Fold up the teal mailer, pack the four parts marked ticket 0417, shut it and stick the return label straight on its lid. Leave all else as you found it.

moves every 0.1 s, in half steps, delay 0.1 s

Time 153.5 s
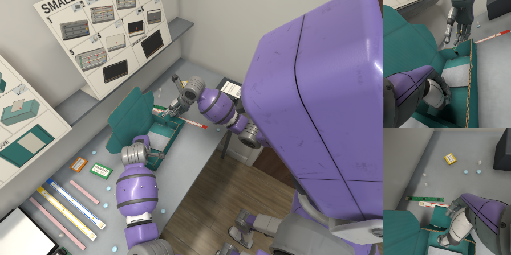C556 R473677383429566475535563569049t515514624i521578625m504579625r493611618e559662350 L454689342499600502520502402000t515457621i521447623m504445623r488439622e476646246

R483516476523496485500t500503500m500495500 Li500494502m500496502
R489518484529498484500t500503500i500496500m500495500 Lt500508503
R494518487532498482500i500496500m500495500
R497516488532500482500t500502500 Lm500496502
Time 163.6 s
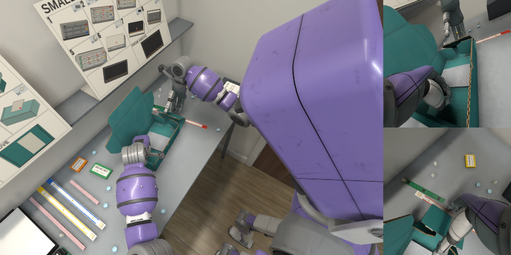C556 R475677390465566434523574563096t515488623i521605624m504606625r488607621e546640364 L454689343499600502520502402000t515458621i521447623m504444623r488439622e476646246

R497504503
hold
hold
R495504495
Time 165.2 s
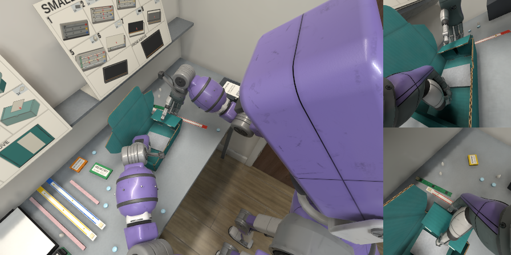C556 R472674380453570447514565575065t516514627i521590628m504598626r488601621e554655356 L454689343499600502520502402000t515458621i521447623m504444623r488439622e476646246

R498502499t500504500i500496499m500495499r500494500
Rt500506499i500496499m500495499
R498502501500500500500t500507499i500495499m500496500r500496500
Rt500507498i500493499m500496500r500496500
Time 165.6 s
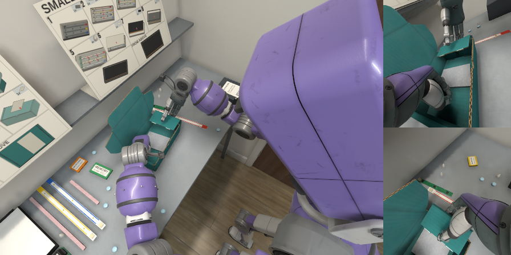C556 R472674379452571449513564576055t516520627i521587628m504593625r488595621e554655356 L454689343499600502520502402000t515458621i521447623m504444623r488439622e476646246

Rt501514496i500481497m500486500r500494500
Rt500485498i501501498m500494500r500492500
Rt499476499i501510498m500503500r500499500
Rt499471500i500521498m500511500r500505500
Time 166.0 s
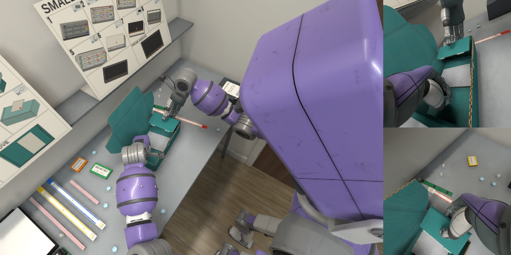C556 R472674379451571449513564576045t516522625i521580626m504583625r488588621e554655356 L454689343499600502520502402000t515458621i521447623m504444623r488439622e476646246

Ri500516498r500507500
Ri500510499m500505500
Ri500501500
Ri500496501
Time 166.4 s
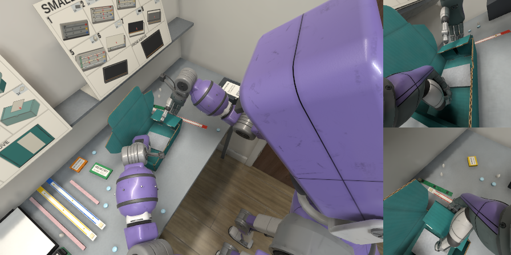C556 R472674379451571449513564576083t515500624i521601624m504595625r488594621e554655356 L454689343499600502520502402000t515458621i521447623m504444623r488439622e476646246

Ri500494501
hold
Ri500496501
Ri500496501
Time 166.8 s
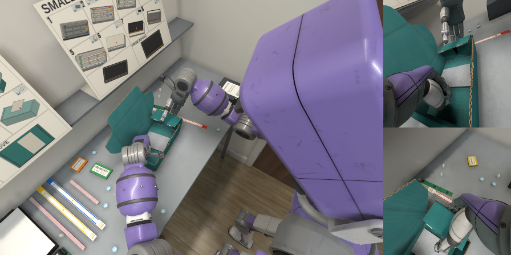C556 R472674379451571449513564576082t515499624i521597625m504595626r488595621e554655356 L454689343499600502520502402000t515458621i521447623m504444623r488439622e476646246

R497502497504500501500i500496501
R497502488512502505500i500496501
R495502483516506506500
R494500479518506505500i500496501
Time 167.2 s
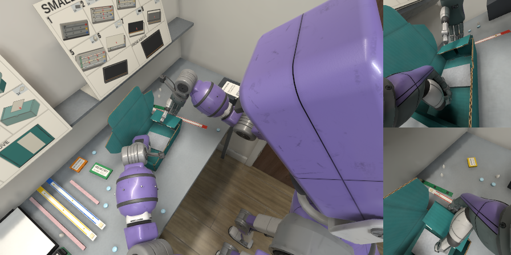C556 R471674378449573454512559580081t515499624i521595625m504595626r488595621e556658354 L454689343499600502520502402000t515458621i521447623m504444623r488439622e476646246

R494502479520506505500i499496500
R494504481520508503500
R493506483521510502500
R493508483521508500500e506510492
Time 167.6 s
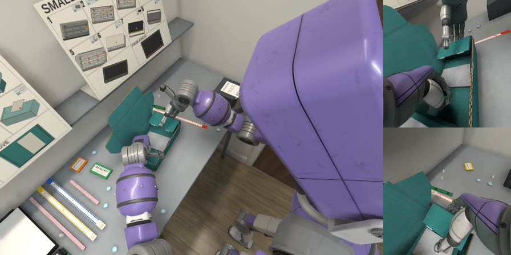C556 R470674374445577468516547587081t515499624i521594625m504595626r488595621e558661351 L454689343499600502520502402000t515458621i521447623m504444623r488439622e476646246

R494508485520508498500
R495510489518510499500
R493510491518510497500
R492512494517510495500
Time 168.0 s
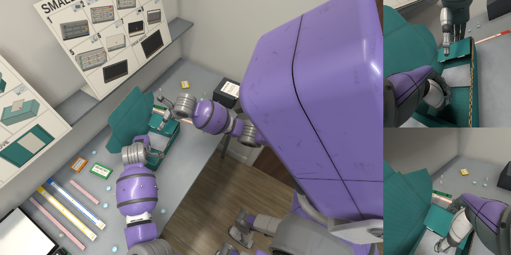C556 R470676372443581484522533592081t515499624i521594625m504595626r488595621e558663349 L454689343499600502520502402000t515458621i521447623m504444623r488439622e476646246

R493510496513508496500
Ri500497501
hold
hold
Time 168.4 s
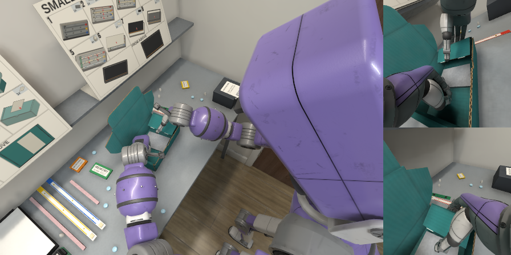C556 R469677371445583493527525593080t515499624i521594625m504595626r488595621e557663348 L454689343499600502520502402000t515458621i521447623m504444623r488439622e476646246

R498508507502502499500t500505500i501500500m500495500r500495500
R498510513504504499500t500508500i500501500m500493500r500492500
R500512515505504496500t500511500m500488500r500489500
R500512515505504496500t500503501i500498500m500501500r500498500
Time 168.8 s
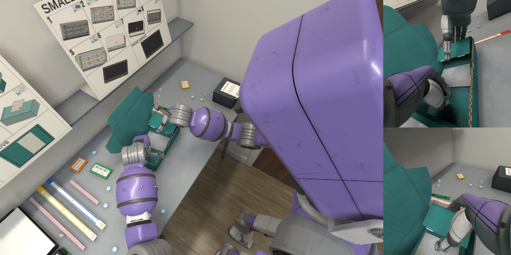C556 R469678373445584496529523593073t515505624i521594626m504591626r488589621e557663348 L454689343499600502520502402000t515458621i521447623m504444623r488439622e476646246

R499518513509506495500t500510501i500492501m500500499
R498524513513508494500t501513500i500490501m500500499
R497524511516510491500t501522498i499486501m500495500
R497522511516510489500r500499500
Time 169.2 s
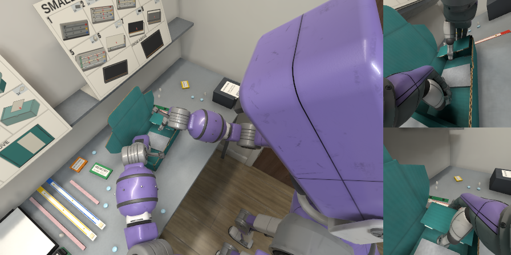C556 R470682376449586505534515593057t516517625i521587626m504589625r488588621e556663347 L454689343499600502520502402000t515458621i521447623m504444623r488439622e476646246

R497522511515512487500t501514498i500490500m500496500r500498500
R499524511515512487500t501514497i500490499
R498518509510506491500t501522493i500480496m500487498r500495500
Rt501521493i499478496m500485498r500495500
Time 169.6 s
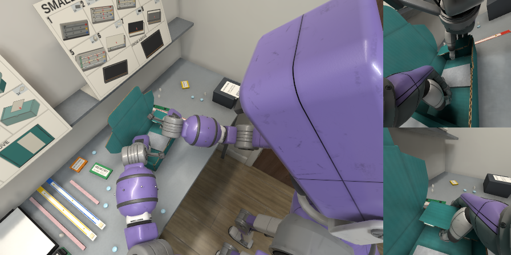C556 R470685378457588519542501591041t516527623i521581626m504584625r488587621e553662346 L454689343499600502520502402000t515458621i521447623m504444623r488439622e476646246

R498508501t500518494i499479496m500485498r500493500
Rt500511498i500481497m500490499r500492500
Rt499510498i500481496m500493499r500492499
Rr500492499
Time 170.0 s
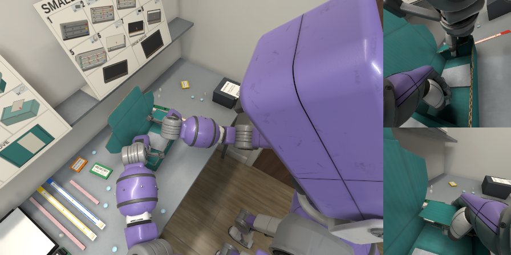C556 R470685379458589520542499591018t517538620i521573624m504569624r488581621e552661346 L454689343499600502520502402000t515458621i521447623m504444623r488439622e476646246

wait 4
R495506495499500502500
hold
Rt499509498m500495498r500495500
hold
Rt500506499i500488498m500496499r500497500
Rt500502500i500497500m500499500r500499500
R494506493t500500499i500501500m500501500r500501500
